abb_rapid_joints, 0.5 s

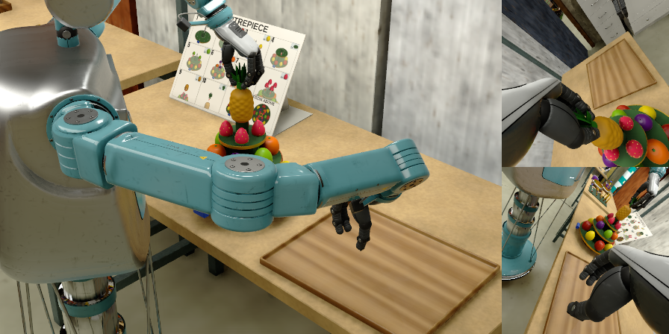R joints 96 53 -100 70 132 -81 -90, 483 -310 1082, -1 0 -100, -21 98 0, 42, tips 15 18 124, 21 75 126, 4 75 125. L joints 125 61 -109 128 89 -58 32, 404 182 1183, -2 5 -100, -78 62 5, 13, tips 15 -31 124, 21 -57 125, 4 -60 125. Torso joints 404. Base. Camera 30 -1367 1897, 21 84 -51, 97 -26 -2
T_ROB_R: MoveAbsJ [96.5,52.8,-100.4,70.3,131.9,-81.5,-90.0], vmax, fine, tool0;
T_ROB_R: g_MoveTo 41.9;
T_ROB_R: Set_thumb [14.8,18.1,124.4];
T_ROB_R: Set_index [21.4,75.0,125.7];
T_ROB_R: Set_middle [4.1,75.1,125.0];
T_ROB_L: MoveAbsJ [124.8,60.8,-108.7,128.5,88.8,-58.3,31.6], vmax, fine, tool0;
T_ROB_L: g_MoveTo 13.1;
T_ROB_L: Set_thumb [15.1,-30.6,124.3];
T_ROB_L: Set_index [21.3,-57.1,124.7];
T_ROB_L: Set_middle [4.5,-60.3,125.3];
Set_torso [403.9];
Set_base [0.0,0.0,0.0];

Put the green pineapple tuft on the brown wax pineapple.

T_ROB_R: MoveAbsJ [96.4,52.7,-100.4,70.2,131.9,-81.5,-90.1], vmax, fine, tool0;
T_ROB_R: g_MoveTo 42.2;
T_ROB_R: Set_thumb [15.0,17.4,124.4];
T_ROB_R: Set_index [21.4,75.1,125.6];
T_ROB_L: MoveAbsJ [123.9,60.7,-109.0,128.9,87.5,-57.7,32.4], vmax, fine, tool0;
T_ROB_L: g_MoveTo 0.0;
T_ROB_L: Set_thumb [14.3,-43.6,120.4];
T_ROB_L: Set_index [20.7,-51.6,122.7];
T_ROB_L: Set_middle [4.8,-53.7,122.4];
